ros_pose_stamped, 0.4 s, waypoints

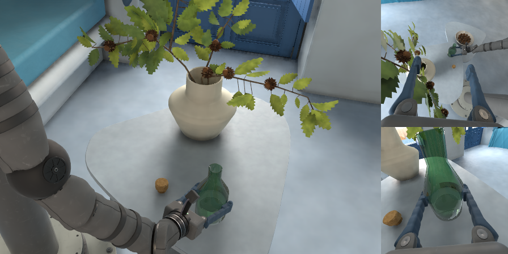R 506 -318 528, 86 41 -31, 43 -90 0, 88. L 480 55 976, 26 -72 -65, -94 -33 0, 124. Camera 137 -844 1318, 37 67 -64, 89 -45 4
right_pose: {position: {x: 0.5056, y: -0.3182, z: 0.5277}, orientation: {x: -0.788, y: -0.180, z: -0.573, w: 0.131}}
right_gripper: {position: 0.0885}
left_pose: {position: {x: 0.4796, y: 0.0546, z: 0.9758}, orientation: {x: 0.741, y: -0.526, z: 0.342, w: 0.240}}
left_gripper: {position: 0.1240}

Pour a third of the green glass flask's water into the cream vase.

right_pose: {position: {x: 0.5061, y: -0.3174, z: 0.5446}, orientation: {x: -0.787, y: -0.180, z: -0.575, w: 0.131}}
right_gripper: {position: 0.0789}
left_pose: {position: {x: 0.4795, y: 0.0547, z: 0.9759}, orientation: {x: 0.741, y: -0.526, z: 0.342, w: 0.240}}
